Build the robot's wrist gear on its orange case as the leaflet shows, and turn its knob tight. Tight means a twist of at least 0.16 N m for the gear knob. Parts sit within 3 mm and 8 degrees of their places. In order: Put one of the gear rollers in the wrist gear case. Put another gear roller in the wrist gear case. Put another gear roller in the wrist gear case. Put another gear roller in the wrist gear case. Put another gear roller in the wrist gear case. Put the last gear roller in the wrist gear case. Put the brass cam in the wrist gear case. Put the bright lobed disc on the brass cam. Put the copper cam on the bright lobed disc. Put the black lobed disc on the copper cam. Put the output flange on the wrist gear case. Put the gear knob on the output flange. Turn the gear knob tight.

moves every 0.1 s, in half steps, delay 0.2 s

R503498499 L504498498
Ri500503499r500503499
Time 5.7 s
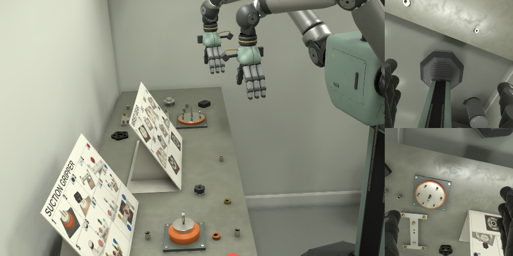C524 R515635713501600500529499404126t500425645i523574647m500574647r477574647e588556731 L541624607500600500471500596126t500576645i523426647m500426647r477426647e610545565

Ri500511495r500511495
Ri500517491r500517491
Ri500521487r500521487
Ri500516489r500516489
Ri500511492r500511492
Ri500507495r500507495
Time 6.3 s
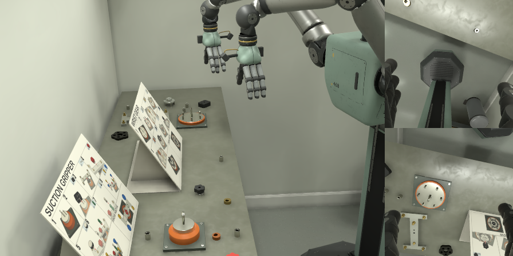C524 R515635713501600500529499404126t500424645i523595635m500574647r477595635e588556731 L541624607500600500471500596126t500576645i523426647m500426647r477426647e610545566

hold
Ri500502498r500502498
R496512507504486500500t500504500m500496500e491496487
R480532520511466502500t500507500m500493500e481496481
R468550532515450503500t500510500m500490500e471504479
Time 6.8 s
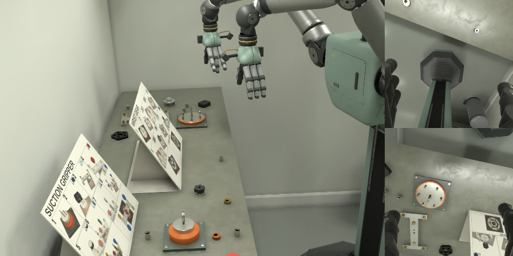C524 R515636713501600501533501405126t500425645i523600631m500573647r477600631e588556730 L541624607500600500471500596126t500576645i523426647m500426647r477426647e610545566

R461562539521440501500t500511500m500490500e462512481
R457568544523434498500t500509500m500490500e453524484
R459566542524434496500t500508499m500490499e452534490
R460568543522434495500t500506499m500489499e451544495
R460568543524434492500t500506500m500489500e449546494
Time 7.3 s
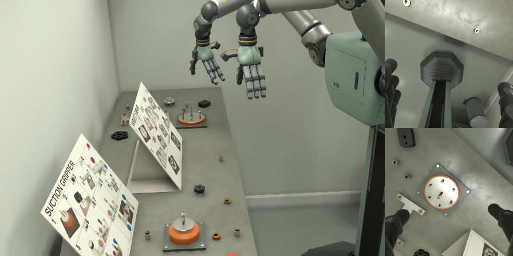C524 R503654725497598518578514439099t500439645i523598633m500557647r477598633e577560726 L541624607500600500471500596126t500576645i523426647m500426647r477426647e610545565

R459566545525436490500t500507500m500489500e448546488
R459566542526436488500t500508500m500489500e448552488
R457568541527436484500t500509500m500489500e449556484
R459566542526440481500t500509500m500489500e449558479
R465558537524448485500t500509500m500488500e457548475
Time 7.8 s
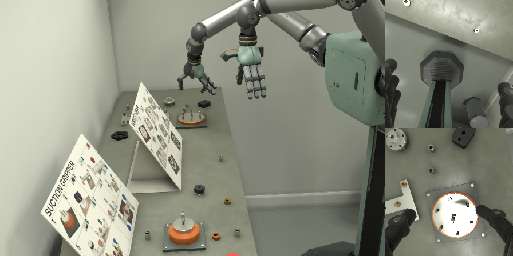C524 R491673738492593537600509499074t500449645i523598633m500540646r477598633e564573723 L541624607500600500471500596126t500576645i523426647m500426647r477426647e610545565

R473546530520458487500t500509500m500488500e465536473
R485524516513474491500t500509500m500489500
R496508507t500509500m500495500
R503498499502498501500t500510500m500496500
Rt500511499
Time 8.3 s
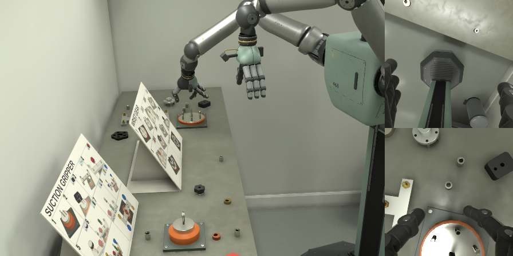C524 R485684745489588547595495531046t500461645i523598633m500525647r477598633e557581718 L541624607500600500471500596126t500576645i523426647m500426647r477426647e610545565

Rt500512499
Rt500503499i500504496m500494499r500504496
Rt500510497i500502498m500483494r500502498
R505496496t500502500i500505496m500501500r500505496
Rm500502501
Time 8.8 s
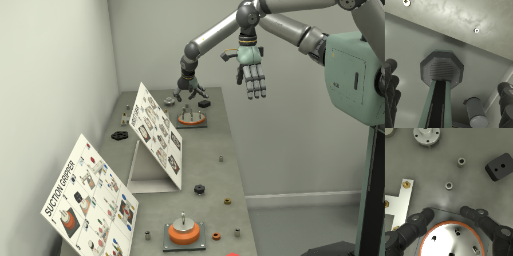C524 R485684745489588547595496531031t500471644i523598633m500520646r477598633e557581718 L541624607500600500471500596126t500576645i523426647m500426647r477426647e610545565

Rt500500501i500504496m500510503r500504496
R503496499t500501501i500503497r500503497
Ri500503497r500503497
R501500506
R496516528
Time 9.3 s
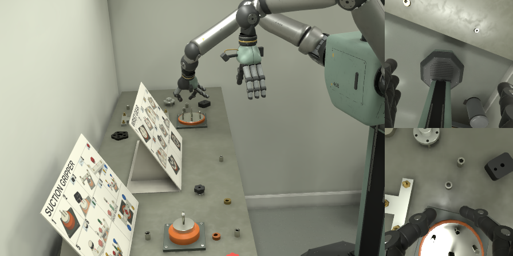C524 R485683745489588547595496531030t500475645i523599632m500523646r477599632e557581718 L541624607500600500471500596126t500576645i523426647m500426647r477426647e610545565

R493532552500502500500
R490536560i500504496r500504496
R490530548500502500500
R497514524
hold
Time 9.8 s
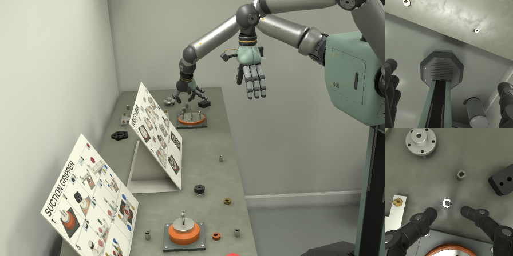C524 R482691757490588547595495529030t500475645i523600631m500523646r477600631e555588720 L541624607500600500471500596126t500576645i523426647m500426647r477426647e610545565

R504494498
hold
R503502499
R501522498500502500500 L502500501
R502538497t500502500i500503498m500498500r500503498
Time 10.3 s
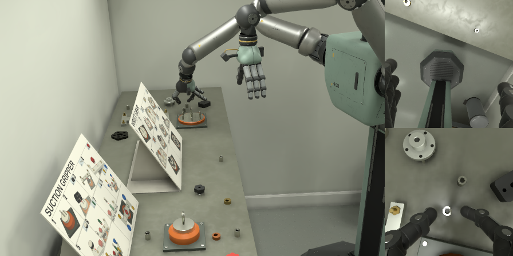C524 R482692758490588547595495530030t500475645i523600631m500523646r477600631e554589720 L541624607500600500471500596126t500576645i523426647m500426647r477426647e610545565

R502538497500502500500t500501500
R502530497t500505499i500500499m500493498r500500499
R504516498t500502500i500501499m500499500r500501499
R503504499t500505500m500497500
R503498499t500507500m500495501
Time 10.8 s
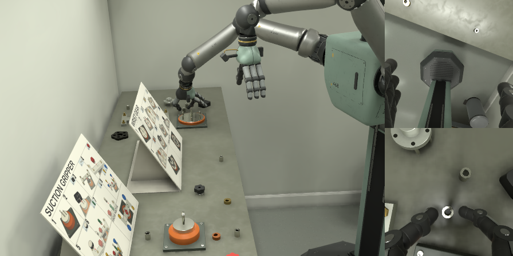C524 R482701757491588547596495528023t500478645i523601630m500519646r477601630e552595719 L541624607500600500471500596126t500576645i523426647m500426647r477426647e610545565

Rt500504500m500496500
Rt500505500m500496500
Rt500504500m500495500
Rt500504500
Rt500501499m500497499
R504494498t500504498i500496504m500492496r500496504
R504476498500496500500t500506497i500494505m500490495r500494505
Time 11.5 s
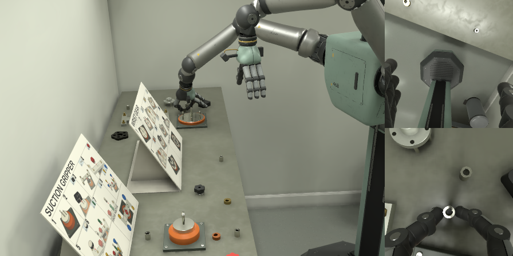C524 R482701757491588547596495528012t500484645i523603629m500515647r477603629e552595719 L541624607500600500471500596126t500576645i523426647m500426647r477426647e610545565

R507454493500492500500i500494505m500491496r500494505
R516440475500486500500t500507498i500494505r500494505
R526442455500480500500i500494505r500494505
R536460433500476500500t500505498i500493505m500494498r500493505e532454521
R540484423500476500500t500503499i500498502m500497499r500498502e525468513
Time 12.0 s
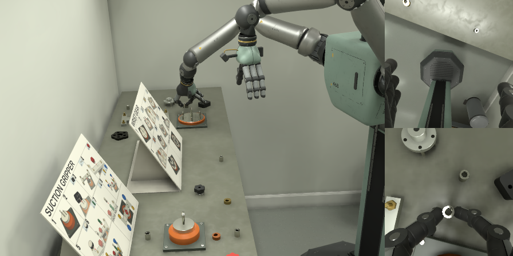C524 R484692753487588546593495536011t500485645i523596635m500513646r477596635e558583722 L541624607500600500471500596126t500576645i523426647m500426647r477426647e610545565

R533496433500480500500i500501499m500496499r500501499
R524498451500486500500i500502499r500502499
R515498474500492500500i500501499r500501499
hold
hold
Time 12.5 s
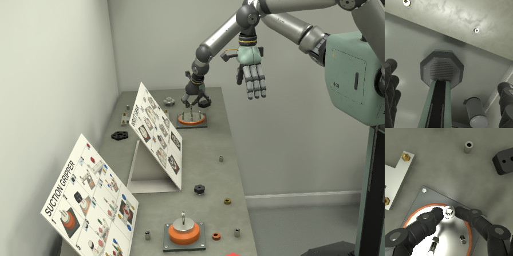C524 R491688737478588543585496553012t500485645i523593637m500514646r477593637e563577724 L541624607500600500471500596126t500576645i523426647m500426647r477426647e610545566

hold
Ri500498501r500498501
R502500497
R503502495501500498500
R503504495
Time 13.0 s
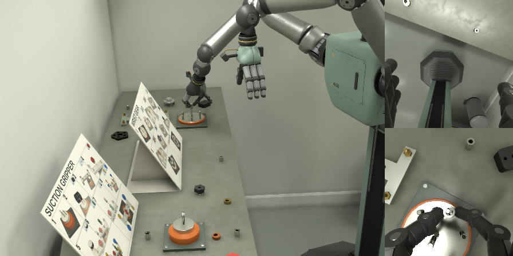C524 R492688737478588543585496553012t500485645i523591638m500514646r477591638e562577724 L541624607500600500471500596126t500576645i523426647m500426647r477426647e610545566

R502504497
hold
R503500499
hold
R504500500
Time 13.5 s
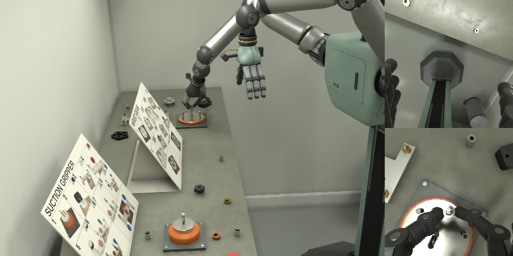C524 R492690736479588543585495553012t500485645i523590638m500514646r477590638e561578723 L541624607500600500471500596126t500576645i523426647m500426647r477426647e610545566

R503502499
R503506499
R503508499
R503508499
R504508498
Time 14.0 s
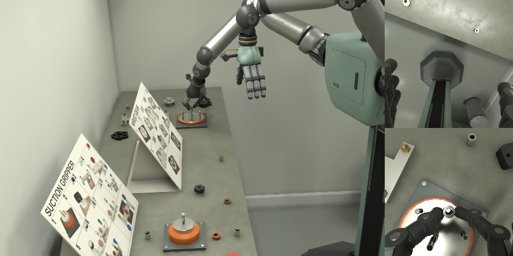C524 R492692736479588543585495553012t500485645i523590638m500514646r477590638e561579723 L541624607500600500471500596126t500576645i523426647m500426647r477426647e610545566

R504508498
R503508499
R503508499
hold
hold
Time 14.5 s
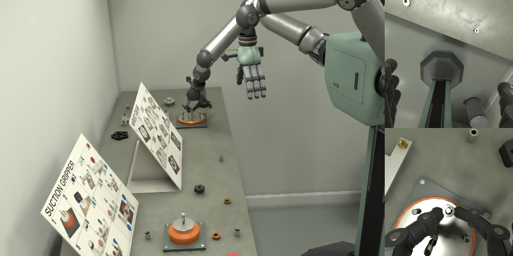C524 R492694736479588543585495553011t500485645i523590638m500514646r477590638e560580723 L541624607500600500471500596126t500576645i523426647m500426647r477426647e610545566

hold
Rt500501499m500498499
Rt500500499m500501500
Rt500499500
hold
hold
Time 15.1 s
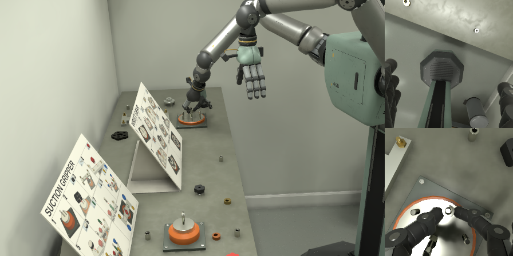C524 R492695736479588543585495553013t500484644i523590638m500514646r477590638e560581723 L541624607500600500471500596126t500576645i523426647m500426647r477426647e610545566

Rt500499500m500501500
Rt500495500m500505500
Rt500495500
Rt500497500i500503498r500503498
Ri500507495r500507495
Ri500509493r500509493
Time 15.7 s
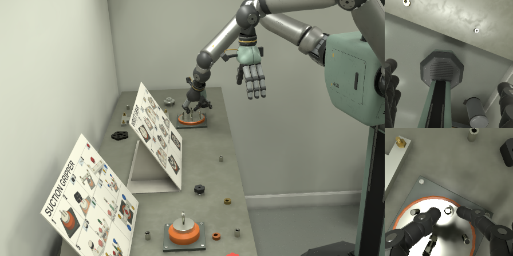C524 R492695737479588543585495553022t500479645i523591638m500519646r477591638e560581723 L541624607500600500471500596126t500576645i523426647m500426647r477426647e610545566

R501494498i500508494r500508494
R503476499500498500500i500506495r500506495
R503460507498494499500t500498500m500502500
R498464532496484495500t500496500m500503500
R492478564494474491500i500501499m500503500r500501499
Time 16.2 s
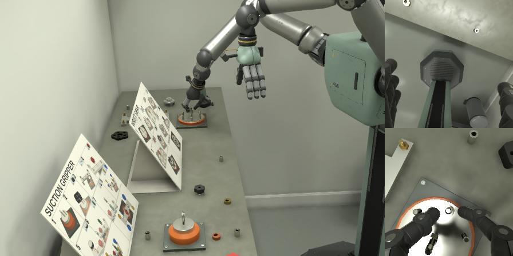C524 R492692737478588543584495554023t500479645i523601630m500520646r477601630e560579723 L541625607500600500471500596126t500576645i523426647m500426647r477426647e610545566

R487494591492466490500t500498500
R485506605491462492500
R485510605493460493500
R486506593494462494500
R490504572495470497500
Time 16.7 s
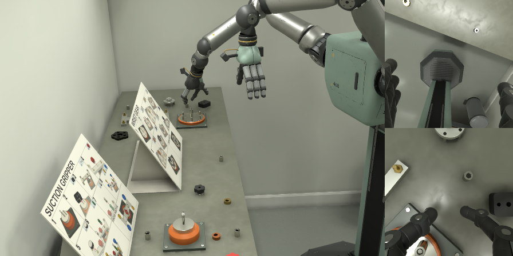C524 R488690761474593528562494578029t500476645i523602629m500523647r477602629e570581737 L541624608500600500471500596126t500576645i523426647m500426647r477426647e610545566

R494502551497478498500
R499500528
hold
R504496498501500503500
R504496498
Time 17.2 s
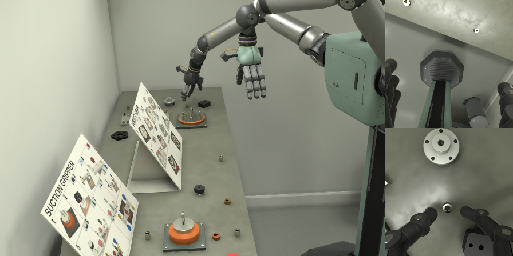C524 R485692773473594520547495588029t500476645i523602629m500523647r477602629e571585740 L541624607500600500471500596126t500576645i523426647m500426647r477426647e610545565

R504498498500500500500
R503498499
hold
R504500498
R504518498
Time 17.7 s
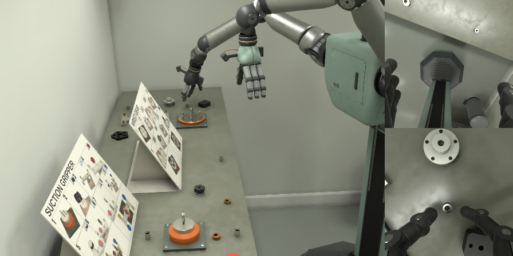C524 R485692773472594520547495588029t500476645i523602629m500523647r477602629e571585740 L541624607500600500471500596126t500576645i523426647m500426647r477426647e610545565

R502536497500502500500t500502500m500498500
R501538498t500501500
R501530498t500505499i500497503m500493498r500497503
R503518499t500503500i500501500m500498500r500501500
R502506497t500505500m500496500
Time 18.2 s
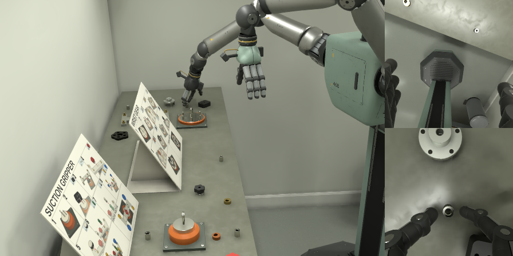C524 R485700773473594520548495588025t500477645i523602630m500520646r477602630e568590740 L541624607500600500471500596126t500576645i523426647m500426647r477426647e610545565

Rt500504500m500497501
Rt500504500
Rt500504500m500496500
Rt500504500m500495500
Rt500504500
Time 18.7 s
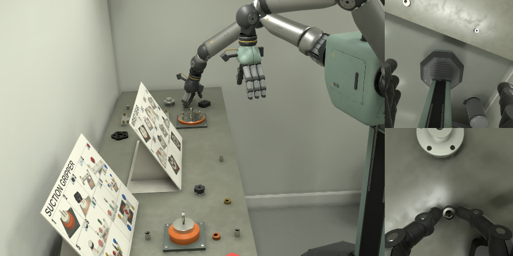C524 R485701772472594520548495588013t500483645i523601630m500515647r477601630e568591739 L541624607500600500471500596126t500576645i523426647m500426647r477426647e610545565

Rt500502499i500501499m500496498r500501499
R503494499t500504498i500499501m500492496r500499501
R503476495500498500500t500506497i500494505m500490495r500494505
R503456485500496500500t500507497i500492506m500490496r500492506e511482502
R499456457500490500500i500492506m500491497r500492506
R498468425500484500500i500493505r500493505
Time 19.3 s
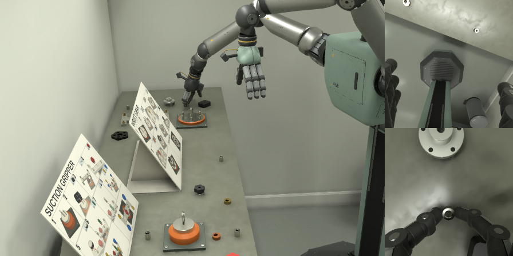C524 R485697771472594520547495588011t500484644i523596635m500513646r477596635e570588740 L541625607500600500471500596126t500576645i523426647m500426647r477426647e610545565

R495474400500480500500t500506498i500493504r500493504
R494478387500480500500i500493504r500493504
R493480389500480500500i500494504r500494504
R497482398500480500500i500493504r500493504
R496484417500484500500
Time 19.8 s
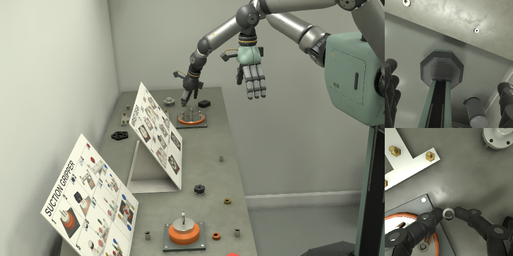C524 R483690745469594515530495595011t500484644i523586641m500513646r477586641e569579734 L541624607500600500471500596126t500576645i523426647m500426647r477426647e610545566

R497488441500490500500i500498501r500498501
R502494468500494500500i500499500r500499500
R504496491
hold
Ri500497501r500497501
